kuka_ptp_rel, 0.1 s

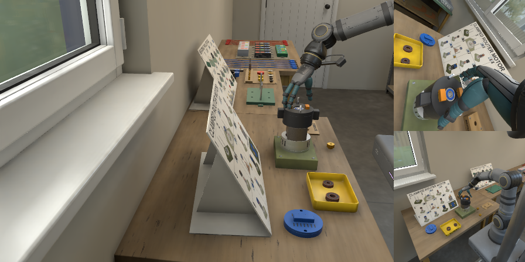R joints 15 0 0 114 41 53 -82, 446 3 191, 0 0 -100, 69 72 0, 81, tips 12 -17 101, 19 91 103, 4 90 104. Torso joints 574. Base. Camera 572 1120 575, 16 -90 -40, -99 -17 -1

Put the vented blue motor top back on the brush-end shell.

PTP_REL {A1 -0.03, A2 -0.09, A3 0.01, A4 -0.08, A5 -0.08, A6 0.12, A7 0.17}
